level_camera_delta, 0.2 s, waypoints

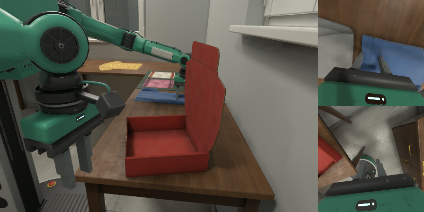R -132 234 266, 0 100 0, -35 0 -94, 30. L 138 383 1040, -5 100 1, -99 -5 11, 47. Base. Camera 404, 1 39 92, 100 -2 0

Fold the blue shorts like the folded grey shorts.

R500500500 L500504500 B500500500
